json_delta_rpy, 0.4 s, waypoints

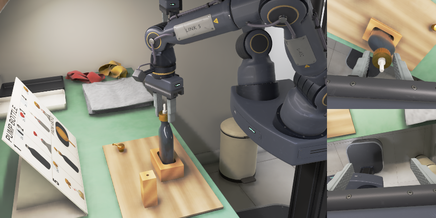R 373 -245 346, 0 0 -100, 0 -100 0, 110. L 477 106 196, -1 0 -100, 46 -89 0, 43. Base. Camera 661 960 633, -19 -88 -43, -97 22 -4

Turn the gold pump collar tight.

{"right": {"position": {"x": 0.6, "y": -0.1, "z": -0.3}}, "left": {"position": {"x": -0.3, "y": 0.4, "z": 0.2}, "rotation": {"roll": 0.2, "pitch": -0.3, "yaw": 49.8}}, "base": {"forward": 0.2, "left": -0.4, "turn_left": 0.0}}
